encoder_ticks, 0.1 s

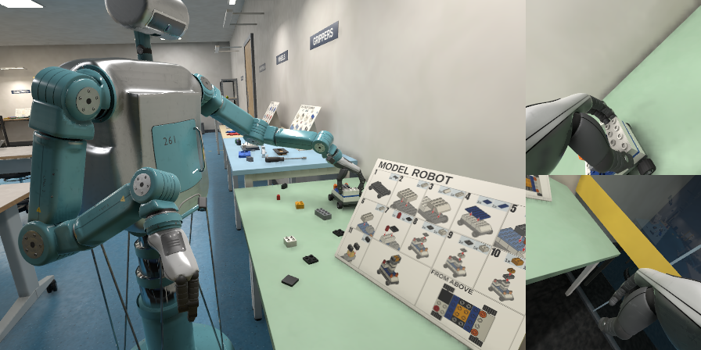R joints -9 12 0 137 -16 -96 45, 344 -329 101, 0 0 -100, 71 -70 0, 15, tips 15 26 124, 15 68 125, 7 44 74. L joints 38 48 -35 76 29 -58 48, 568 458 74, 2 0 -100, -89 -46 -1, 57, tips 15 -9 124, 23 -82 125, 6 -82 124. Torso joints 330. Base. Camera 629 -700 458, -33 91 -27, 94 33 -4
1944,2190,2046,3608,1867,953,2562,15,15,26,124,15,68,125,7,44,74,2480,2600,1650,2918,2381,1392,2588,57,15,-9,124,23,-82,125,6,-82,124,330,0,0,2048

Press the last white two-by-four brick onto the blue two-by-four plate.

1946,2190,2046,3609,1866,951,2562,14,15,26,124,15,68,125,7,44,74,2476,2596,1648,2911,2381,1394,2587,58,15,-8,124,23,-83,125,6,-83,124,330,0,0,2048
